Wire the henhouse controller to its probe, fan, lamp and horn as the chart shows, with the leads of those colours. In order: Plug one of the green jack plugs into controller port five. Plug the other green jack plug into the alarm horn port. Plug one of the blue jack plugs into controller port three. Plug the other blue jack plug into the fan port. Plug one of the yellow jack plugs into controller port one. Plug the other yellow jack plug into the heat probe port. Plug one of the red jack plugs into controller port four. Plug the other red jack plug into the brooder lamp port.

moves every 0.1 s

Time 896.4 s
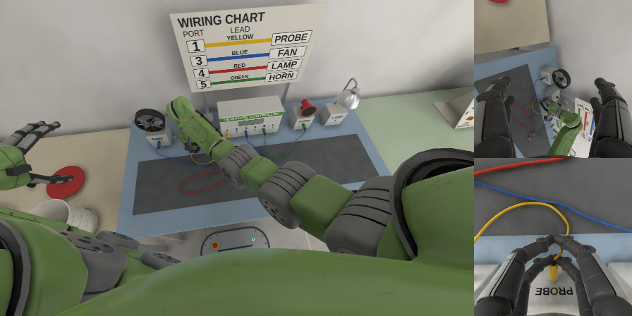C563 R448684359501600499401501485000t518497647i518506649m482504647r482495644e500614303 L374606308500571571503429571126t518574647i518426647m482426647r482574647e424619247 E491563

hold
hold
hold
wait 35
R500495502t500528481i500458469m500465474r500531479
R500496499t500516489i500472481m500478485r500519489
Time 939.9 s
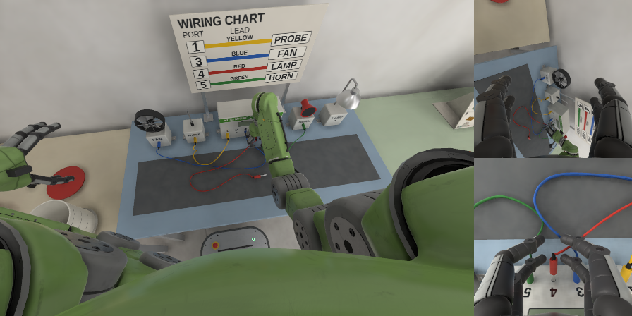C563 R520683366500600502401500484024t518480646i518520647m482520646r482480646e536632290 L374607308500571571503429571126t518574647i518426647m482426647r482574647e424619247 E491563

R502502493500501500500
hold
hold
hold
hold
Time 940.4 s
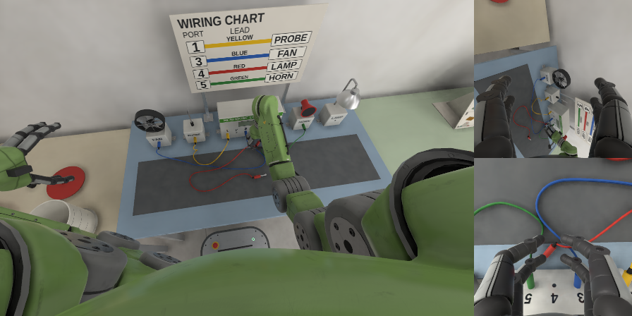C563 R521684364500600502401500484024t518480646i518520647m482520646r482480646e537633289 L374607308500571571503429571126t518574647i518426647m482426647r482574647e424619247 E491563

hold
R500499500500501500500
R500498500499505500500t500504499i500493498m500494498r500506498
R499496500498510500500t500502500i500498500m500498500r500502500
R499497500497514500500t500505499i500492498m500493498r500507498
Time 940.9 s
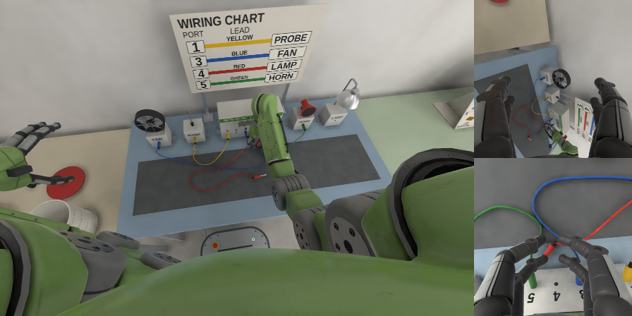C563 R520683365500600500400500494018t518483646i518516646m482517646r482483646e536632290 L374607308500571571503429571126t518574647i518426647m482426647r482574647e424619247 E491563

R499498500497515500500t500499501i500502501m500502501r500498501
R499499501497516500500t500499501m500501501r500498501
R500500501497517500500
R500501500497517500500m500501501
R500501500497516500500
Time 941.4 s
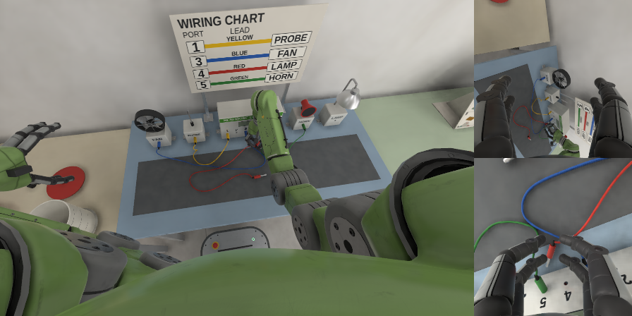C563 R519683365499600494403501524020t518482647i518518647m482518647r482482646e536631293 L374607308500571571503429571126t518574647i518426647m482426647r482574647e424619247 E491563

R500502501497516500500
R500502501497515500500
R499503501498513500500
R499504501498511500500
R500505501499508500500
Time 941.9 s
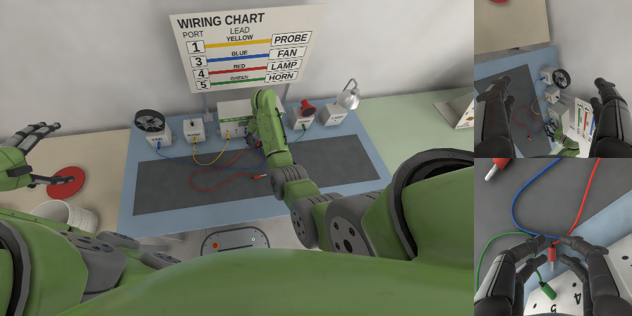C563 R519685366498599489411503546020t518482647i518518647m482518647r482482646e535630297 L374607308500571571503429571126t518574647i518426647m482426647r482574647e424619247 E491563

R501505501500505500500
R501504500
R501502499500501500500
R501500499
hold
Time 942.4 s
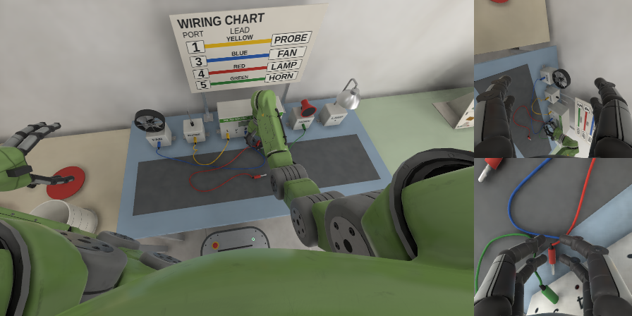C563 R519687366498599489413503549020t518482647i518518647m482518647r482482646e536630297 L374607308500571571503429571126t518574647i518426647m482426647r482574647e424619247 E491563

hold
hold
R501500499
R502501499500499500500
R502503499500498500500
R502504500500498501500
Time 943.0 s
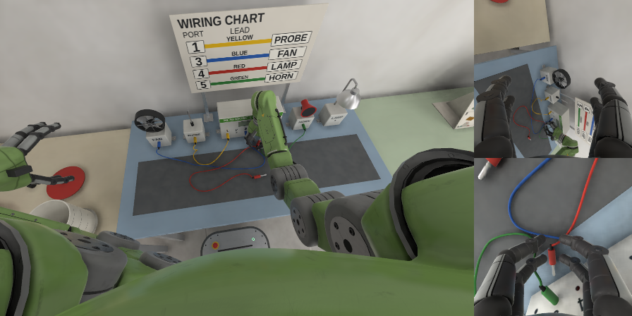C563 R519687366498599489412503548020t518482647i518518647m482518647r482482646e536630297 L374607308500571571503429571126t518574647i518426647m482426647r482574647e424619247 E491563

R502505499
R502505499500499500500
R502505499
R502504499
R502503498
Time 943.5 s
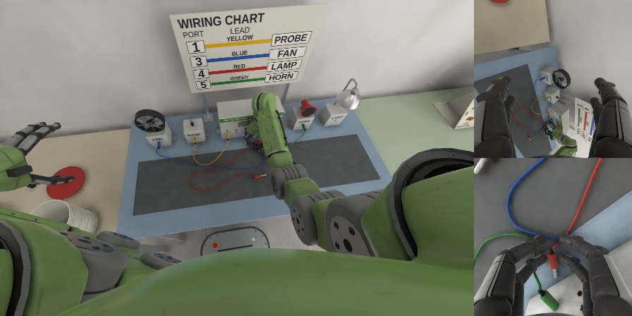C563 R520690366498599489411503546020t518482647i518518646m482518647r482482646e536630297 L374607308500571571503429571126t518574647i518426647m482426647r482574647e424619247 E491563

hold
hold
R501502499
hold
R502502499499500500500
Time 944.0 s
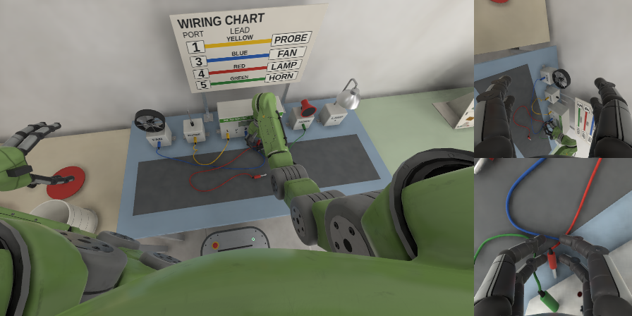C563 R520690366497599489411503546020t518482647i518518646m482518647r482482646e536630297 L374607308500571571503429571126t518574647i518426647m482426647r482574647e424619247 E491563

R502502498498500501500i500500501
R502502498497500501500
R502502498497500501500
R501502498497500501500
hold
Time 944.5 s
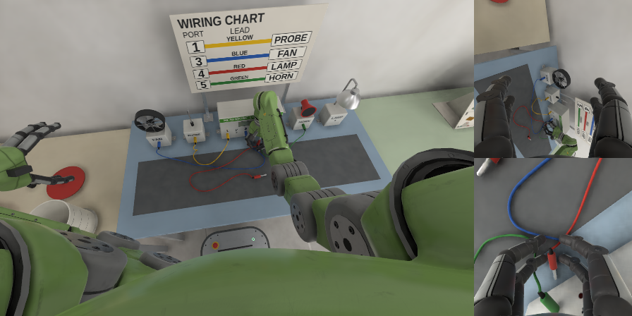C563 R520690366495599485411503546020t518482647i518518647m482517647r482482646e536629299 L374607308500571571503429571126t518574647i518426647m482426647r482574647e424619247 E491563

hold
hold
Rm500501500
R502501498
R502500498r500500501
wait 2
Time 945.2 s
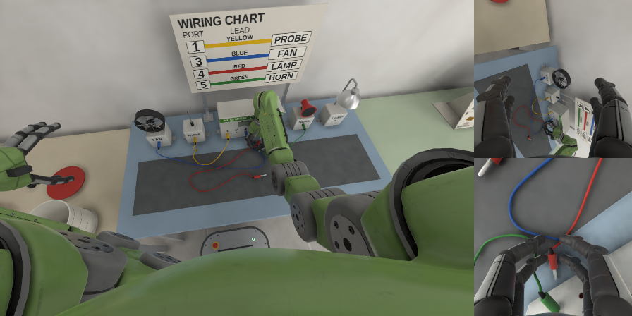C563 R520690366495599485411503546020t518482647i518518647m482518647r482482647e536629299 L374607308500571571503429571126t518574647i518426647m482426647r482574647e424619247 E491563

hold
Rt500506500i500494500m500495500r500506500
hold
R501500499t500506500m500495500r500506500
Rt500502500i500496499r500503499
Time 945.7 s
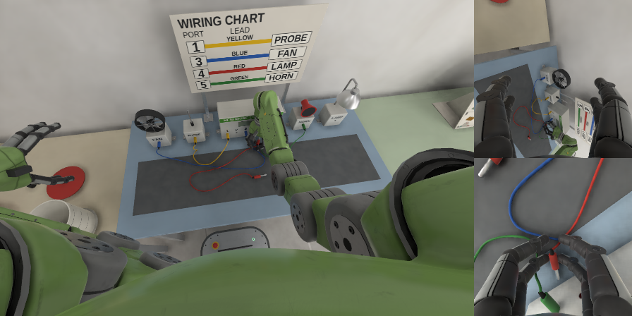C563 R520690366495599484411503546014t518487647i518517648m482515647r482486648e536629300 L374607308500571571503429571126t518574647i518426647m482426647r482574647e424619247 E491563

Rt500505498i500491497m500493498r500508497
Rt500508496i500485494m500488495r500514494
Rt500509496i500482493m500485494r500516493
hold
Ri500488495m500487495
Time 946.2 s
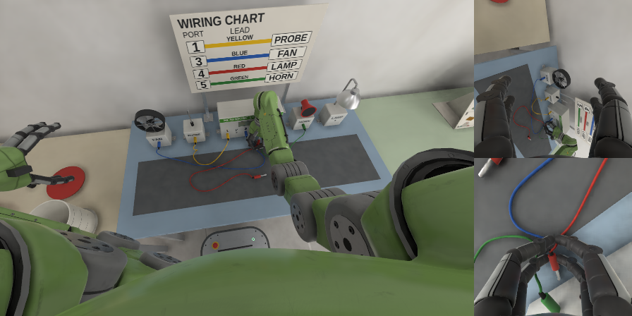C563 R520690366495599484411503546000t518496643i518509646m482512646r482487647e536629299 L374607308500571571503429571126t518574647i518426647m482426647r482574647e424619247 E491563

Rt500493503i500501501m500498500r500503499
Rm500498501
Ri500502501r500504499
Rt500498501m500496500r500506499
Rr500507498
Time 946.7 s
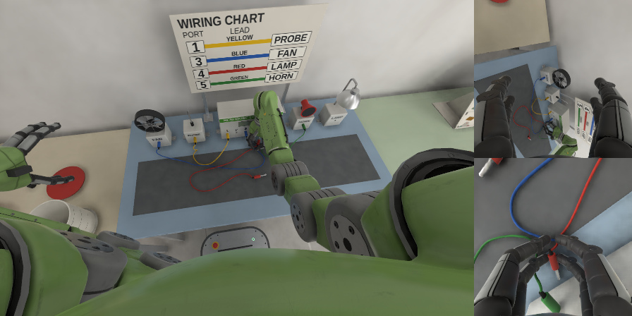C563 R520690366496599485411503546006t518490646i518511647m482513648r482486648e536629300 L374607308500571571503429571126t518574647i518426647m482426647r482574647e424619247 E491563

Rm500495499
Ri500499500r500508497
Rm500495498r500509497
Rm500494498
Rr500510497
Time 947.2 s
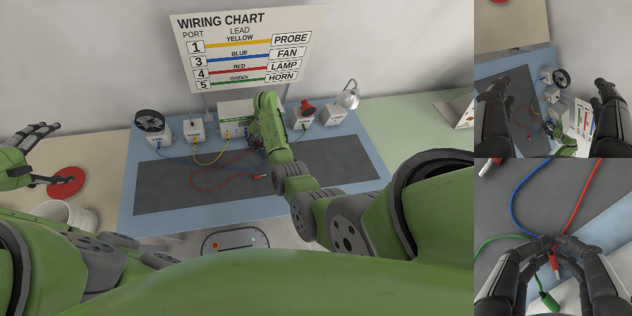C563 R520690366496599485411503546006t518489647i518511647m482513648r482486648e536629299 L374607308500571571503429571126t518574647i518426647m482426647r482574647e424619247 E491563

Ri500499499r500510496
Rm500493497r500511496
Ri500498499
Rm500492497r500512495
hold
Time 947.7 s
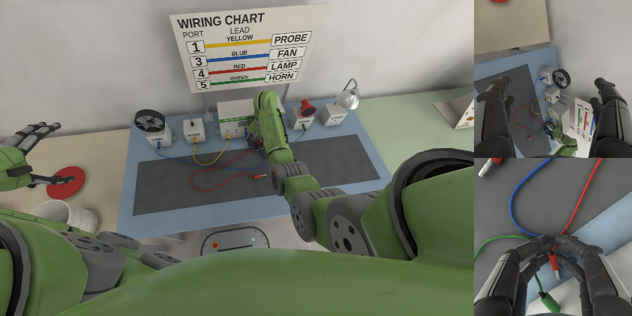C563 R520690366496599485411503546006t518489647i518511647m482513647r482487648e536629299 L374607308500571571503429571126t518574647i518426647m482426647r482574647e424619247 E491563

Rr500513495
Rm500491497r500513495
hold
Rm500490496r500514494
Ri500497499
Rm500489496r500515494
R501499499r500515494
R501498499
R501496500m500488496r500516493
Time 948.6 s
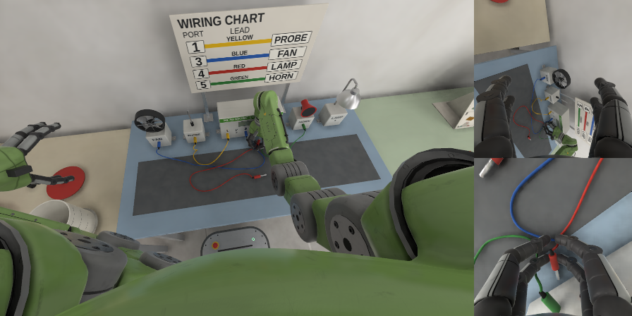C563 R520690366496599484411503546005t518489647i518510647m482513647r482488647e536629299 L374607308500571571503429571126t518574647i518426647m482426647r482574647e424619247 E491563

R501494500
R500492500i500499500m500487495r500516493
R500491499i500501500m500486494
R500490498i500502501m500485494
R501491497r500516493
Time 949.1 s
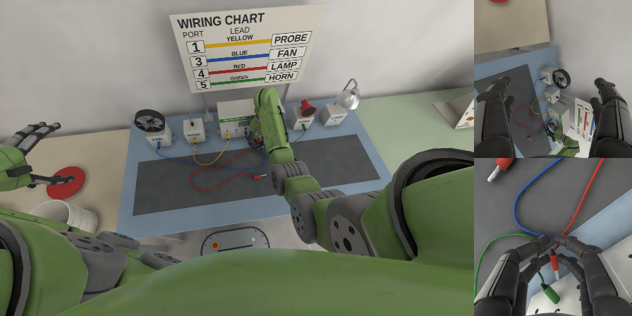C563 R520686365495599485411503546004t518489647i518510646m482513648r482489647e536628299 L374607308500571571503429571126t518574647i518426647m482426647r482574647e424619247 E491563

R501493497m500484494
Rm500484493
Rm500483493
hold
Rm500482493r500517493
R501498498m500482492
R501495497501498500500m500481492
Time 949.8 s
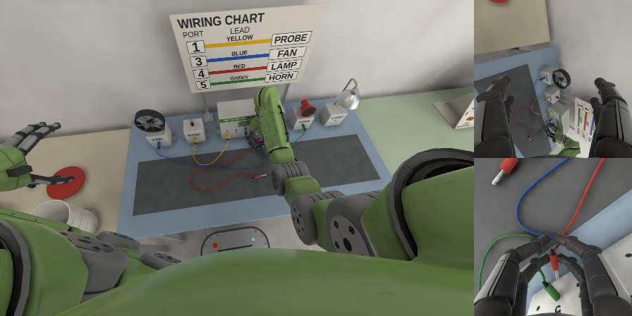C563 R520684365496599484411503546005t518489647i518510647m482513648r482488647e536628299 L374607308500571571503429571126t518574647i518426647m482426647r482574647e424619246 E491563

R501494495502495500500
R501495495503492500500m500481491r500518492
R501496495503490500500m500480491
R501497496504489500500
R500498496504488500500m500480491
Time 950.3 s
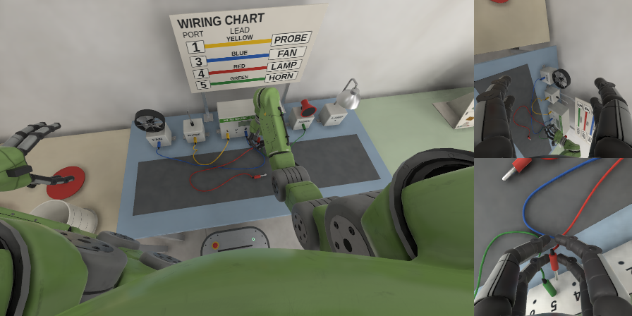C563 R520682363497599489406501533005t518489647i518510647m482513647r482488647e536630295 L374607308500571571503429571126t518574647i518426647m482426647r482574647e424619247 E491563

R500499496504487500500r500519492
R500498497504487499500m500479490
R501499497504487499500r500519491
R500499498505488500500m500478490r500520491
R500501498504489500500
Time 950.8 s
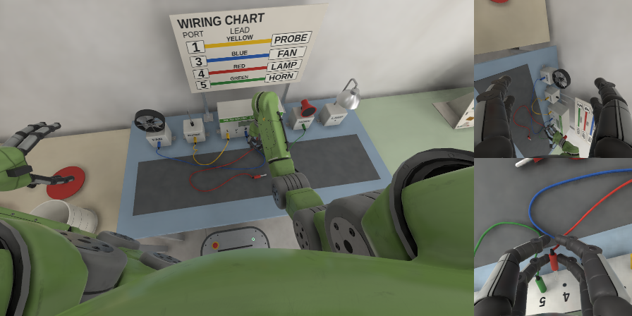C563 R520682362500600496401500511005t518489647i518510647m482512647r482488647e536632290 L374607308500571571503429571126t518574647i518426647m482426647r482574647e424619247 E491563

R500500500503490500500m500478489
R501500500503492500500
R501500501502495500500m500477489r500521490
R501500500501498500500
Rm500477489
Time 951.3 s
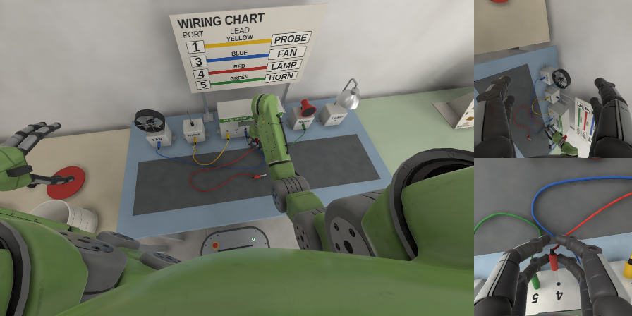C563 R520682363500600500400500499005t518489647i518510647m482512647r482488647e537632288 L374607308500571571503429571126t518574647i518426647m482426647r482574647e424619247 E491563

hold
Rr500522490
R500500500500499500500m500476488
R500500501500497500500r500522489
R500500503500497500500
R500499504m500475488r500523489
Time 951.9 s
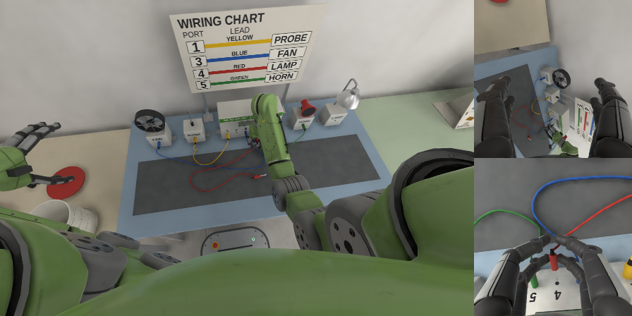C563 R520682364500600500400500495005t518489647i518510647m482512647r482488647e536632289 L374607308500571571503429571126t518574647i518426647m482426647r482574647e424619247 E491563

R500499504
R500499504
R500499504m500474487r500523488
R500499504500500500500r500524488
R500499504
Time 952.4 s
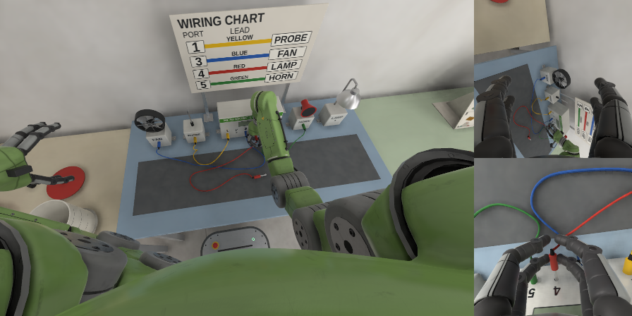C563 R519682366500600500400500496005t518489647i518510647m482512647r482488647e536631292 L374607308500571571503429571126t518574647i518426647m482426647r482574647e424619247 E491563

R500499504
R500499505
R500499506r500525488
R500499505m500473486r500525487
R500499505
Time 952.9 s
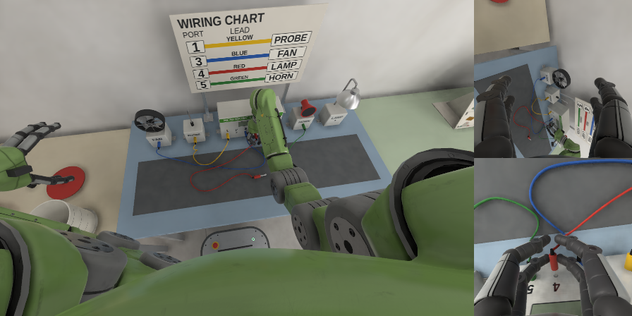C563 R519682369500600500400500496005t518489647i518510647m482512647r482488647e535630294 L374607308500571571503429571126t518574647i518426647m482426647r482574647e424619247 E491563

hold
hold
Rm500472486r500526487
hold
Rt500503500i500497500m500484493r500515494
Rt500505500i500495500m500495498r500505498
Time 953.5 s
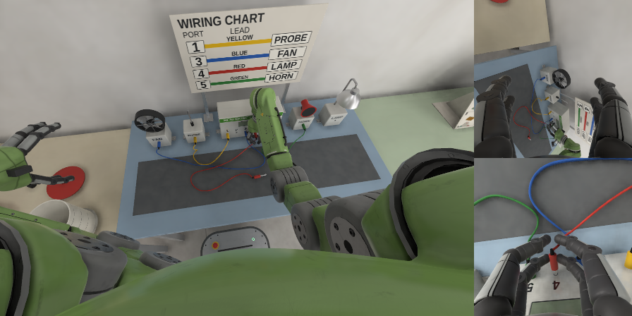C563 R519682370500600500400500496003t518491647i518509647m482512647r482488647e535630295 L374607308500571571503429571126t518574647i518426647m482426647r482574647e424619247 E491563

Rt500505500i500494500m500498499r500503499
Rt500501500i500498499m500496499r500504499
Rt500506496i500490494m500486494r500514494
Rt500515491i500477486m500473486r500527486
Rt500524485i500466476m500462475r500539475
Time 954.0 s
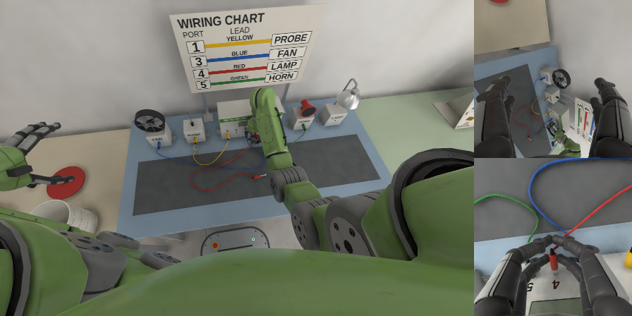C563 R519682370500600500400500496000t518495645i518505645m482512647r482488647e535630295 L374607308500571571503429571126t518574647i518426647m482426647r482574647e424619247 E491563

Rt500524485i500466476m500460474r500540474
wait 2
R500499501
R500499502
R500499504
R500499505
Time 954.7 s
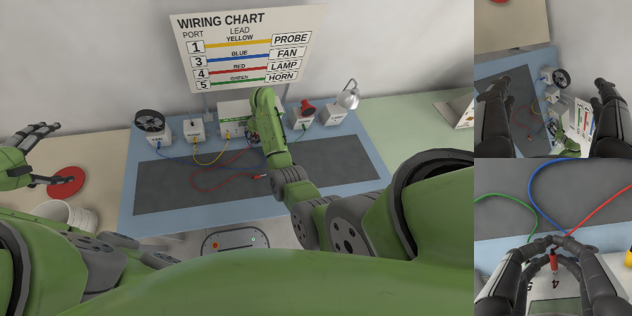C563 R519682371500600500400500496000t518495645i518505645m482512646r482489647e535629296 L374607308500571571503429571126t518574647i518426647m482426647r482574647e424619247 E491563

R500499506
R499498507
R499498507
R500498508
R500498510
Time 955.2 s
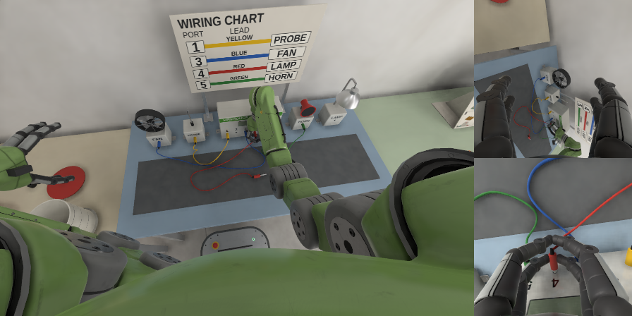C563 R518682373500600499400500496000t518495645i518505645m482511646r482488647e534628299 L374607309500571571503429571126t518574647i518426647m482426647r482574647e424619248 E491563

R499498511
R499498508
R500498505
hold
hold
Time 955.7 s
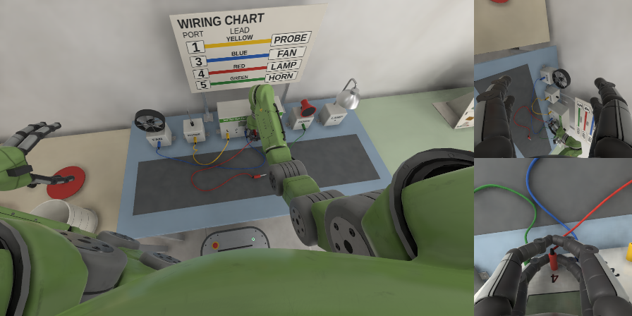C563 R518682374500600500400500496000t518495645i518505645m482511646r482488647e534627300 L374607308500571571503429571126t518574647i518426647m482426647r482574647e424619247 E491563

hold
hold
R500498501
R501498499
R501499498
R501499496
